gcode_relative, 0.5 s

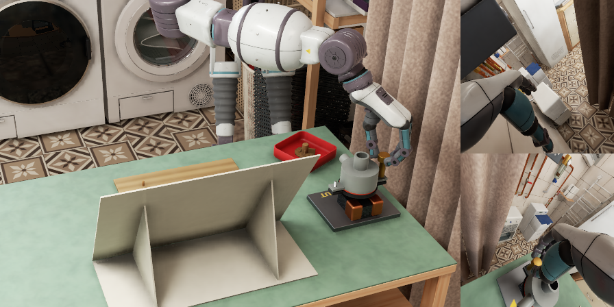R 850 155 139, -1 0 -100, 64 77 -1, 16, tips 20 40 153, 34 77 155, 8 76 154. L 572 776 199, 0 0 -100, -100 0 0, 119, tips 21 13 152, 30 -130 154, 6 -130 154. Camera 2231 -368 1035, -84 11 -53, 12 99 2

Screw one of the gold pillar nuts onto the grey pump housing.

T1 G91 G1 X-0.1 Y1.2 Z-0.8 A0.0 B0.1 C-42.7 S1.3
T1 M100 (thumb) 0.4 -1.1 0.0
T2 G91 G1 X0.2 Y-0.1 Z0.0
